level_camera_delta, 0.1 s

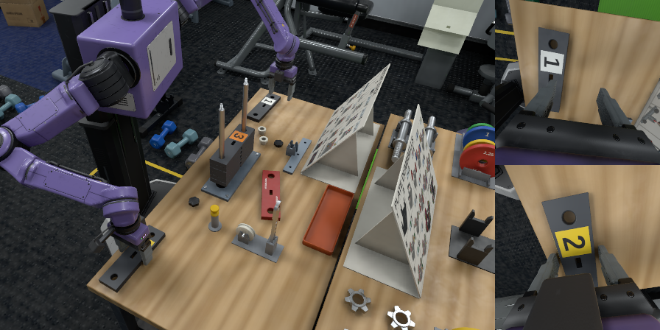R -264 873 554, 0 100 0, 88 0 -47, 72. L 169 803 1254, 0 100 0, 87 -1 -49, 72. Base. Camera 1631, 3 69 72, 100 -5 0

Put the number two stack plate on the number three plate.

R500502500500500500500 L500500500 B500500500
